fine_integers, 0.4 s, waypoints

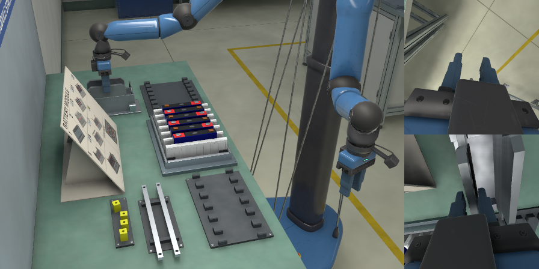R 604 -469 104, 0 0 -100, -35 -94 0, 24. L 335 497 118, 0 0 -100, -100 -1 0, 33. Base. Camera 1218 1067 895, -48 -70 -53, -82 57 0
60385,-46914,10407,30863,-5620,-9,2382,33459,49733,11776,-22288,22138,4,3327,0,0,0

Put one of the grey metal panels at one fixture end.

60329,-46843,10228,30855,-5617,33,0,33430,49764,11766,-22290,22139,-2,3327,-12,54,-5
